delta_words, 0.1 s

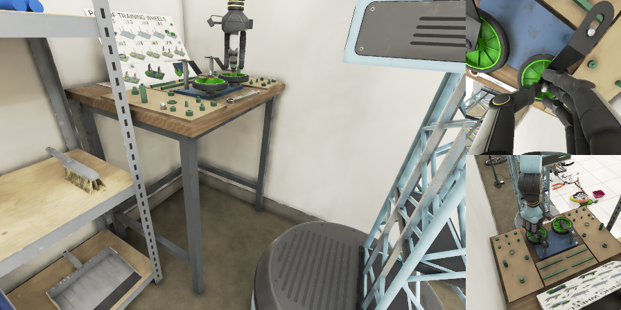R 8 111 950, 0 100 0, 5 0 100, 12, tips 0 -16 176, 30 6 177, 0 19 178, -30 8 177. Base. Camera 1012, 2 49 87, 100 -3 0

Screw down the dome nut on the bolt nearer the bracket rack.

R right 1 down 1 cw 25 close 12t500504499i500501500m500494498r500501501 B500500500
